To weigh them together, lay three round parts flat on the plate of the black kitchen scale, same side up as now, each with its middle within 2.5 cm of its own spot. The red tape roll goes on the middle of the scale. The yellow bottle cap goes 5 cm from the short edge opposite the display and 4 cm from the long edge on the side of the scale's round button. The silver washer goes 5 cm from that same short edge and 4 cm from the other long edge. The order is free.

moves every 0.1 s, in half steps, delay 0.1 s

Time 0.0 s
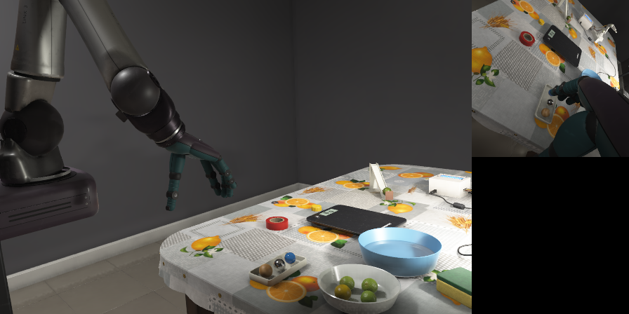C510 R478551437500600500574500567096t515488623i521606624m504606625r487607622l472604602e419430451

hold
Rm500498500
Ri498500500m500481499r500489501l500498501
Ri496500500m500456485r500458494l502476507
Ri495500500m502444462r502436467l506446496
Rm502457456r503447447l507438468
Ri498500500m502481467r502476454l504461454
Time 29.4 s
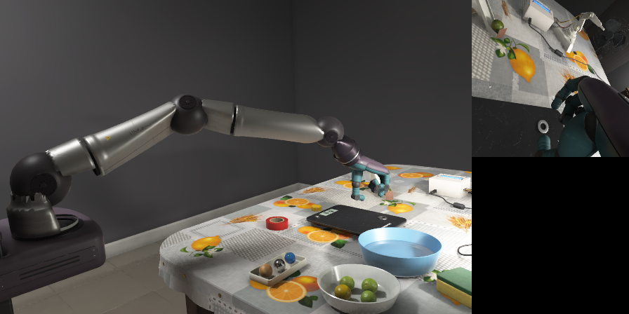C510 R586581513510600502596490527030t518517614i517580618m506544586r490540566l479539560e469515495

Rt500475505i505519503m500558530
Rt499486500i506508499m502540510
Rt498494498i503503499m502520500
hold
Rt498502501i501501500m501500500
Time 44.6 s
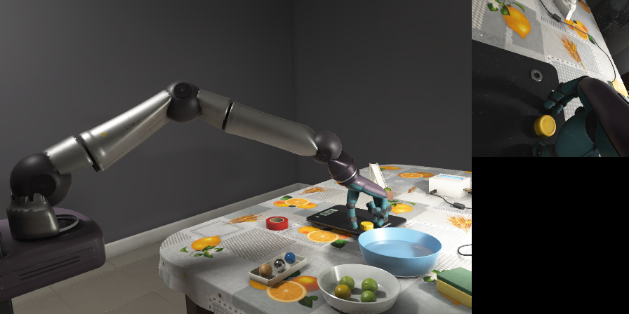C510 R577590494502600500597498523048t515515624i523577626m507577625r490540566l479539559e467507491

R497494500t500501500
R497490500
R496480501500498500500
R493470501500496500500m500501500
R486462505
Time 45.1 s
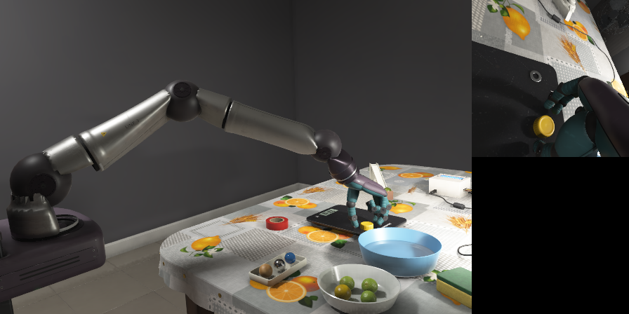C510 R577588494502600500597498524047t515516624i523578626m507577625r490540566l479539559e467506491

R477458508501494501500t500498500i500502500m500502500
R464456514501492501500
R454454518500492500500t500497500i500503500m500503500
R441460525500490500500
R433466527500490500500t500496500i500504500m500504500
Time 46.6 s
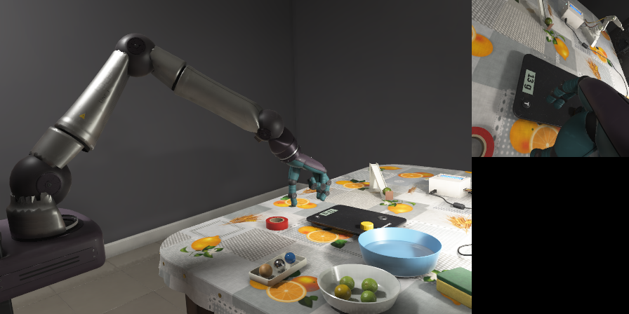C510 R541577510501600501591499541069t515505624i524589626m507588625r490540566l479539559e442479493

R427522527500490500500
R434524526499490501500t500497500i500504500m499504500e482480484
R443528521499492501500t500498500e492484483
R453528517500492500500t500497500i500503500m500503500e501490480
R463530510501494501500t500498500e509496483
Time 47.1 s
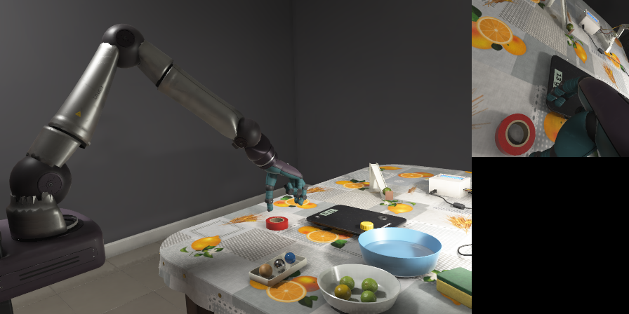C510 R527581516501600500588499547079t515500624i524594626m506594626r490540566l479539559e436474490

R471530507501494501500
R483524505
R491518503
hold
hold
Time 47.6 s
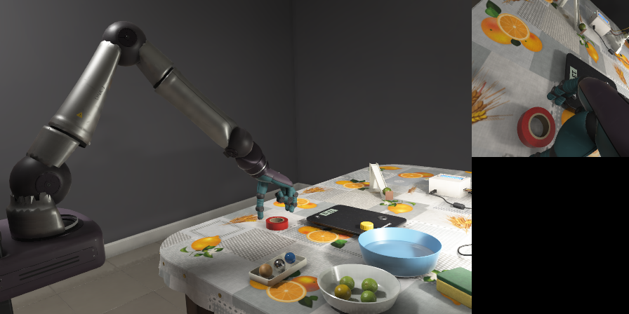C510 R522587518500600501587499550082t515498624i524595626m507595626r490540566l479539559e439473487

R499500499
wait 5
R500500497
hold
hold
hold
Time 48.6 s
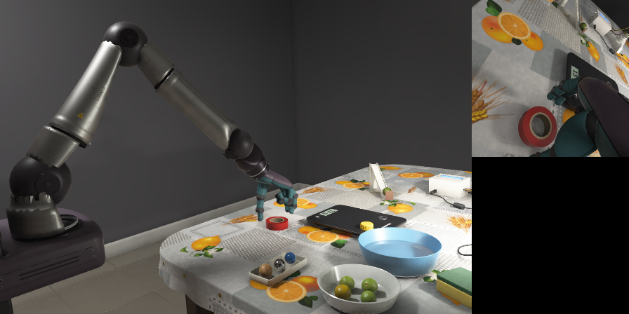C510 R522588518500600501587499550082t515498624i524595626m507595626r490540566l479539559e439473487

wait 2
R499502499
R500504497
R501508499
R501512499
R500514500
R501514499
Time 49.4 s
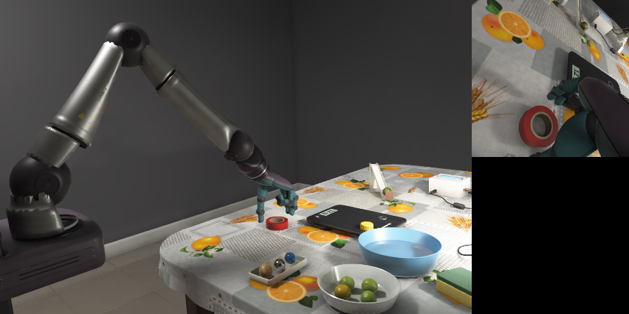C510 R522589518500600501586499550082t515498624i524595626m507595626r490540566l479539559e440474487

R501514499
R500514500
R500514500
R499514499
R499512499
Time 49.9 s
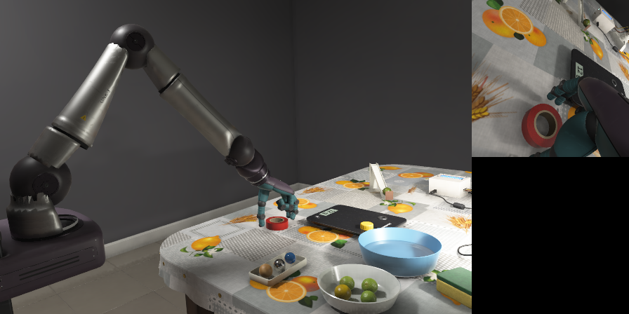C510 R522593518500600501587499550082t515498624i524595626m507595625r490540566l479539559e443475485

R499510499
R499506499
hold
hold
hold
Rt500505500i500497500m500495500
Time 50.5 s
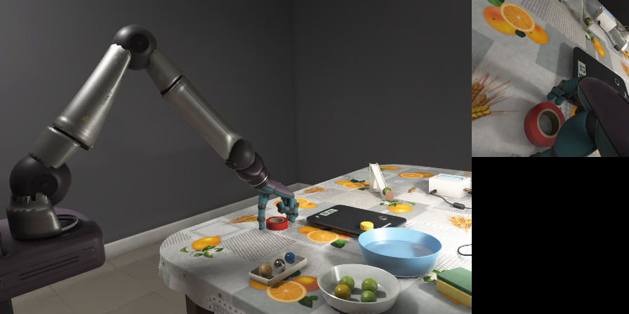C510 R522594518500600501587499550082t515498624i524595626m507595626r490540566l479539559e445476484

hold
Rt500505500
Rt500504500i500497500m500495500
Rt500505500m500495500
Ri500497500m500495500
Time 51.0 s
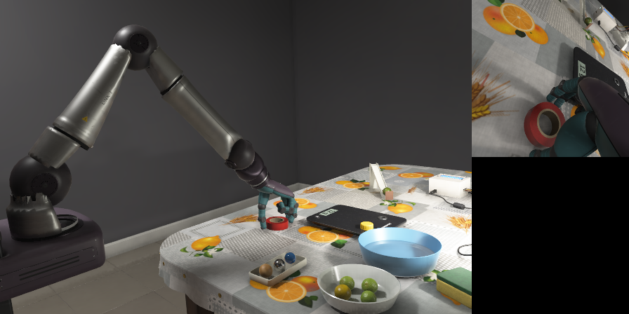C510 R522594518500600501587499550071t515504624i524591626m507589626r490540566l479539559e445476484

Rt500504500i500497500m500495500
Rt500504500i500497500m500495500
Rt500504500i500497500m500495500
Rt500504500i500497500m500495500
Rt500499500i500497500m500500499
Ri500497500
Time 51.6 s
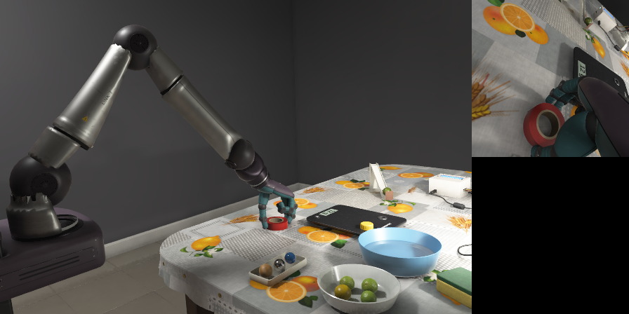C510 R522594518500600501587499550060t515509624i523586626m506582626r490540566l479539559e445476484

Ri500497500
Ri500496500
Ri500496500
Ri500496500m500500501
Ri500499500
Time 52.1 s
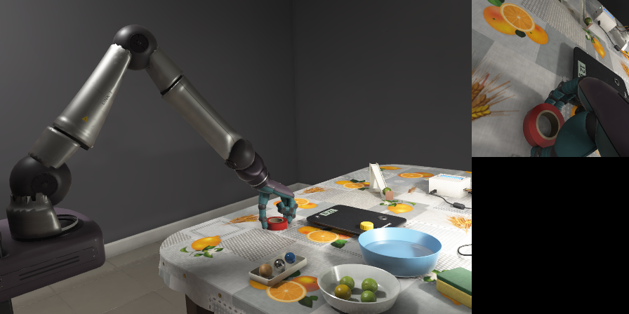C510 R522594518500600501587499550059t515508624i524581626m506583625r490540566l479539559e445476484

Rt500505500i500499499m500498500r500500499
Rt500510499i500497499m500496499r500500497l500500498
Rt501512499i500496499m500495499l501500497
Ri500494500m500495500r500500497
Rt501510500i499492500m500494500r500500497l501501498
Rm500494499l501500498
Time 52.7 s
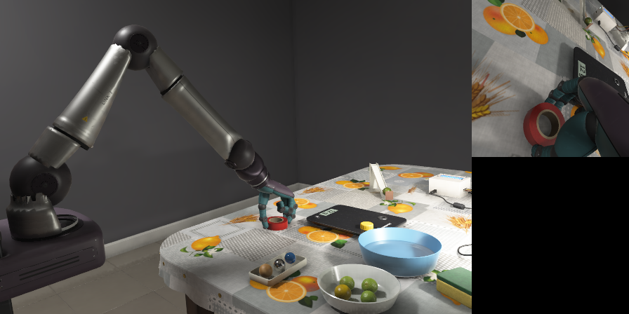C510 R522594518500600501587499550056t515511624i524581625m507582625r490540563l479540557e445476484

Rr500500497l500500498
hold
Rt501512499i500495499m500496499r500501497l500500498
hold
Rr500501497l500501498
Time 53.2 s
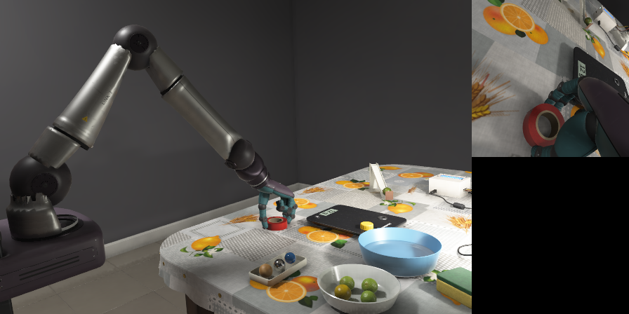C510 R522594518500600501587499550056t515510624i524580625m506580625r490541559l479540554e445476484

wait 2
R499496499r500501499l500501499
R499492499
R501484499
R503474497i499493500r500501499
R509464497
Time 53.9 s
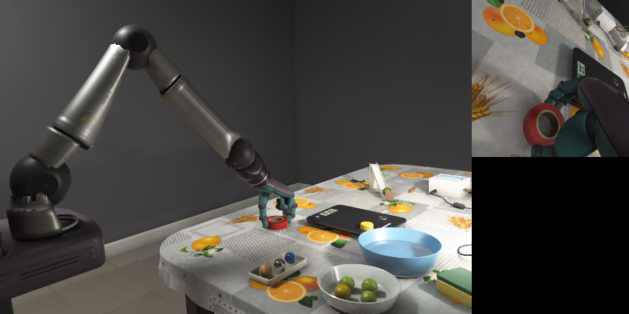C510 R522593518500600501587499550056t515510624i524580625m506581625r490542556l478542551e443475486

R514458495
R523454495
R533452494
R545454496500502500500
R557458493
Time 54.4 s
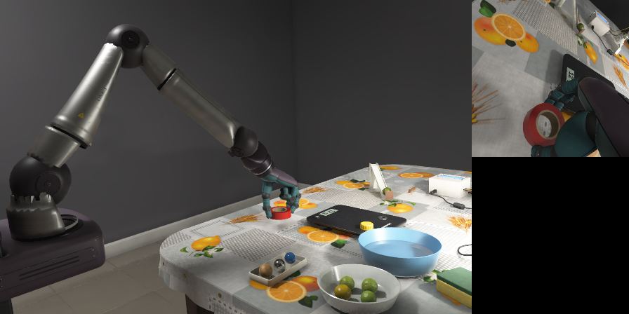C510 R527585517500600501587499550055t515510624i524580626m506581625r490543556l478542551e439475491

R567466492
R572470493e529530514
R577476491499502499500e539534510
R581482490e544538509
R582488489
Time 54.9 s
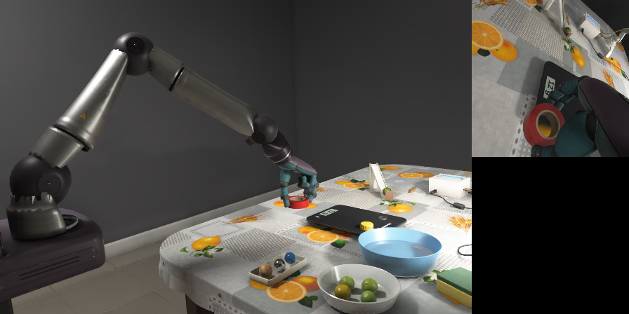C510 R540578516500600500587500549055t515510624i524580626m506581625r490543556l478542551e444481494

R584492490501502499500
R584498490
R582502492501502499500
R580508491
R575512493501502499500
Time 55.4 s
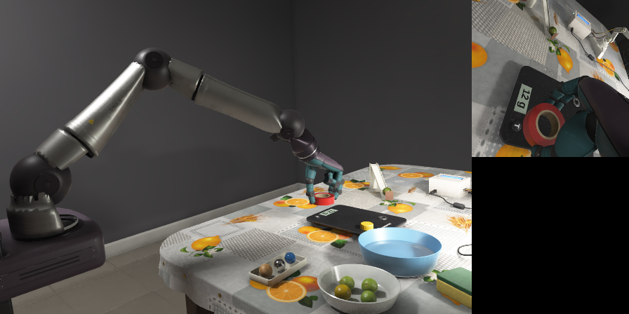C510 R557578514501600500588499548055t515510624i524580626m506581625r490543556l478542551e455491495

R568520494
R562524494501502499500
R554526493
R544528494
R533528497
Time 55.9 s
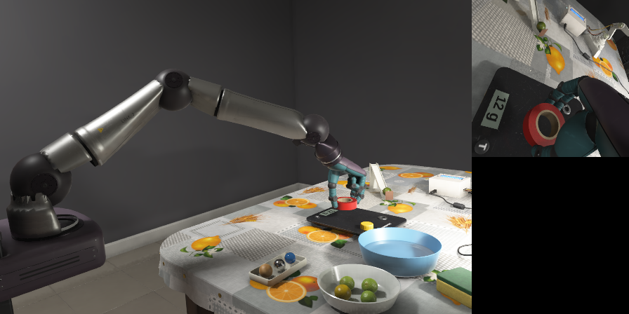C510 R571582513501600501588499547055t515510624i524580626m506581625r490543556l478542551e464504493

R521528496
R513522496
R504518499
hold
R500504500
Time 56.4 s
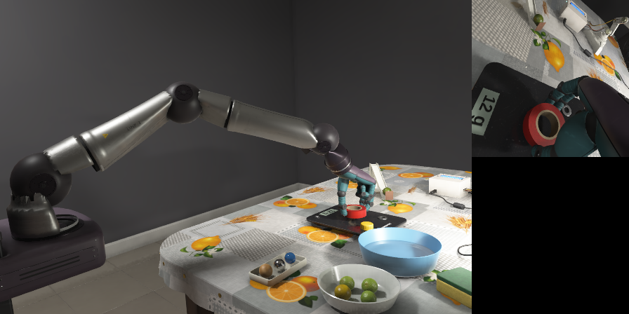C510 R575587513501600501588499547055t515510624i524580626m506581625r490543556l478542551e467509492

hold
R499498499500502500500
R499498499
hold
hold
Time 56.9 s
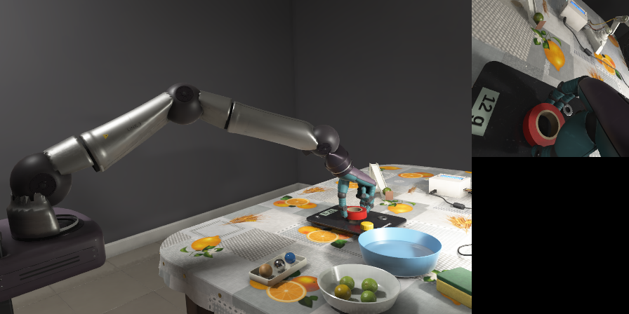C510 R575588512501600501589499546055t515510624i524580626m506581625r490543556l478542551e467509492

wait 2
R499500501
hold
R501502501
R501502501
R501502501
R500502500
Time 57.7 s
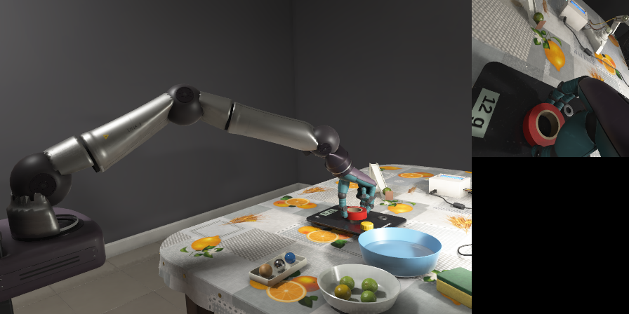C510 R575588513501600501589499546055t515510624i524580626m506581625r490543556l478542551e468510493

R499502501
R499504499
hold
R499504499
R499504499
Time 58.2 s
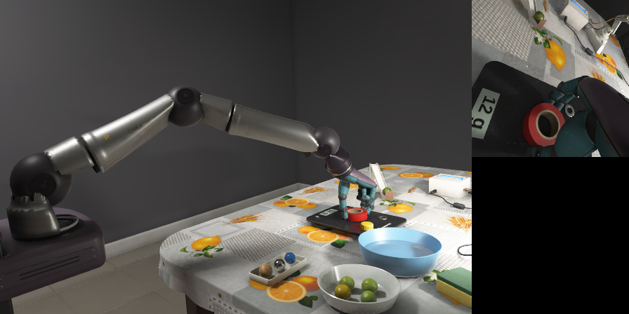C510 R575589513501600501589499546055t515510624i524580626m506581625r490543556l478542551e468510493

R499504499
R499504499
hold
R499498499
hold
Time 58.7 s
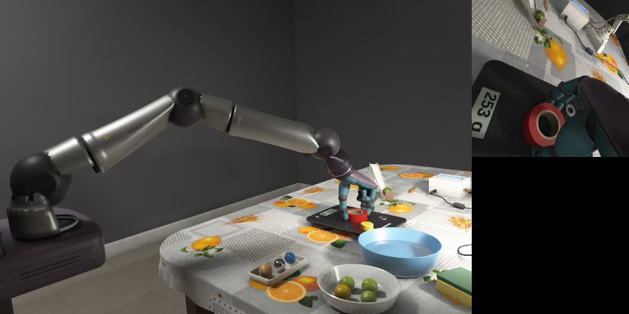C510 R575590513501600501589499546055t515510624i524580626m506581625r490543556l478542551e468511493

hold
hold
hold
hold
Rt502509499i499494499
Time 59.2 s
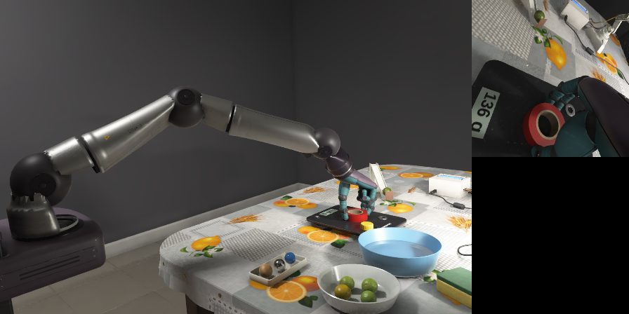C510 R576590513501600501589499546055t515510624i524580626m506581625r490543556l478542551e468511493

Rt501504500i500498500m500498500
Rt500499500i500501500m500501500
Rt499498500i500503500m500503500
Rt499496500i500505500m500505500
Rt500495500i500508500m500507500r500500503l500499501
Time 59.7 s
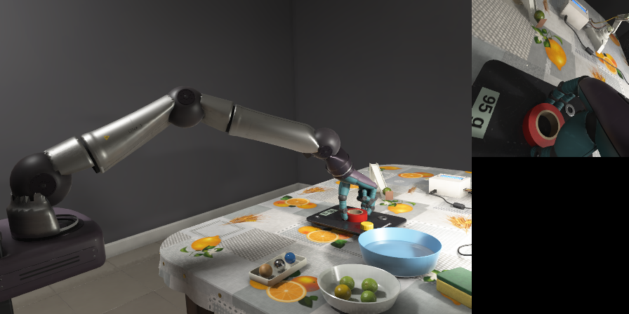C510 R576590513501600501589499546059t515508624i524582626m506582625r490543556l478542551e468511493

Rt500497500i500506500m500505500r500499504l501497503
Rt500499500i500503500r500498507l501498505
Rt500497500i500503500m500504500l501499503
Rt500496500i500505500m500505500r499500504l500500502
R497496500t500496500r500500502l500500502
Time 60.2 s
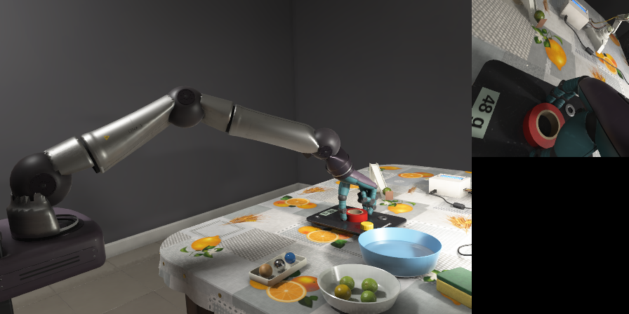C510 R576590513501600501589499546070t515504624i524589626m507589625r490541562l479539556e468511493

Rr500500502
hold
Rr500500502l500500502
Rr500499501
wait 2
R499494499l501500501
R499488499
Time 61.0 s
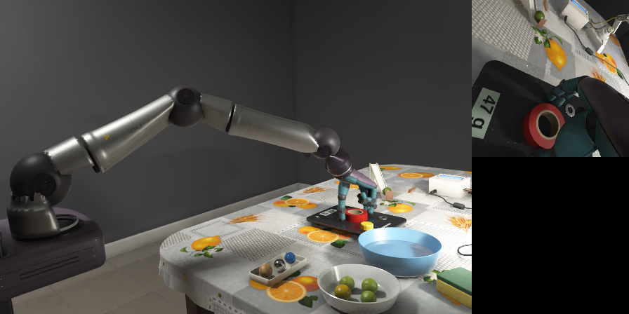C510 R575590513501600501589499546078t515500624i524593626m507593625r490540566l478539559e468510493

R499476499
R499466499t500499500i500501500m500501500
R499456499
R496448498t500498500i500502500m500503500
R492440497
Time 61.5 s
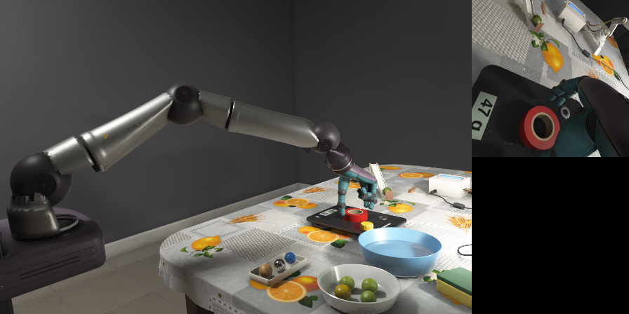C510 R576585513501600501589499546079t515500624i524594626m507594625r490540566l479539560e467509493

R487434495t500497500i500503500m500503500
R480428494499500501500
R475426491t500497500i500503500m500503500
R464426487
R450432484t500497500i500503500m500503500
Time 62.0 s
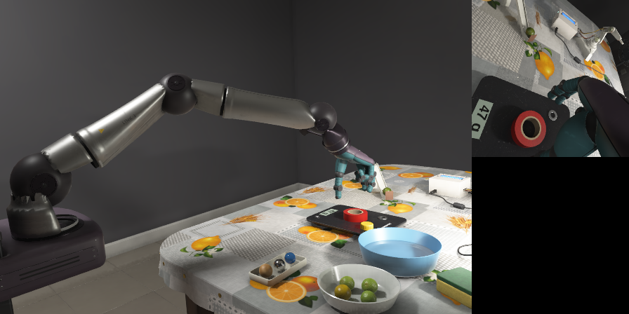C510 R573573512501600500589499546087t515496624i524598626m507597625r490540566l479539560e463502493

R438440481e448428497
R431450476t500497500i500502500m500503500
R426460476
R423470473t500498500i500502500m500503500
R422478475
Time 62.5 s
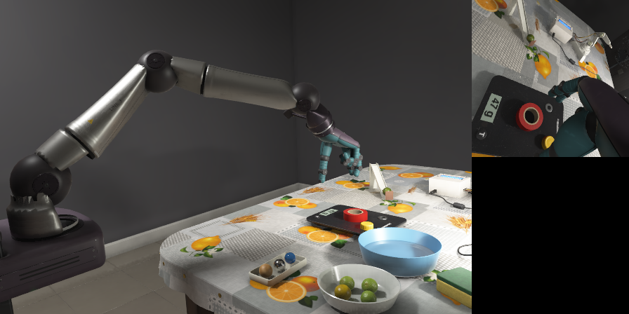C510 R562561509501600500589499546095t515491624i524602626m507601625r490540566l479539560e453488493

R427484475t500498499i500503499m500503500
R433490478
R438492481t500497499i500504499m499503500
R447496484
R455498487499498501500
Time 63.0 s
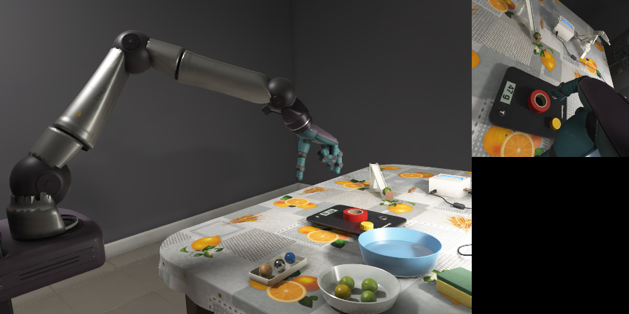C510 R548558504501600500589499546096t515489623i524604625m507605625r490540566l479539560e441477491

R468498489
R476498492
hold
R492498497
hold
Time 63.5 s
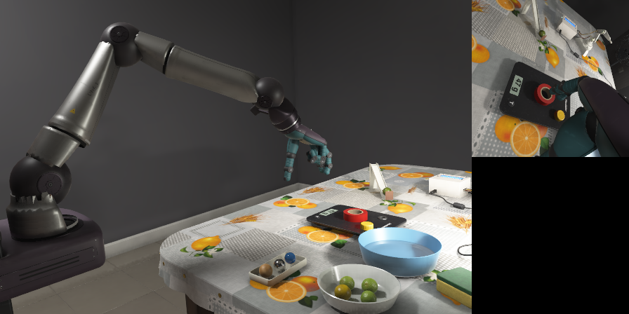C510 R541558503500600500588500547096t515488623i524606624m506606625r490540566l479539560e436473490

hold
hold
hold
hold
hold
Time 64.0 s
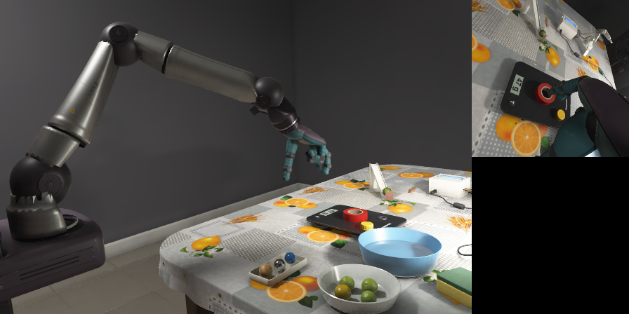C510 R541558503500600500588500547096t515488623i524606624m506606625r490540566l479539560e436473490

hold
hold
hold
hold
hold
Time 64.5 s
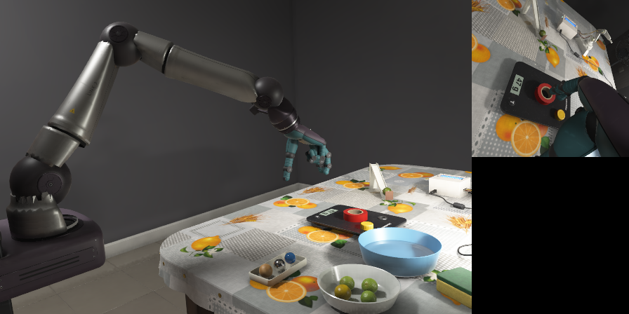C510 R541558503500600500588500547096t515488623i524606624m506606625r490540566l479539560e436473490

done
